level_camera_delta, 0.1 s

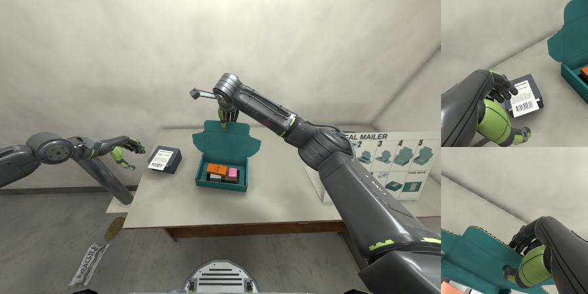R 17 389 502, -1 100 -5, 13 5 99, 29, tips 15 24 124, 21 68 126, 4 69 125, -13 69 122, -27 71 109. L -310 429 354, 35 94 3, -14 8 -99, 58, tips 15 -10 124, 21 -83 125, 4 -83 125, -12 -83 121, -27 -85 109. Base. Head 0 46. Camera 1449, 0 72 69, 100 0 0

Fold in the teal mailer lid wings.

R500500500500500500491t500504500i500494500m500495500r500495500l500495500 L500500500500500500501t500500500m500499500r500500500l500501500 B500500500 E501500
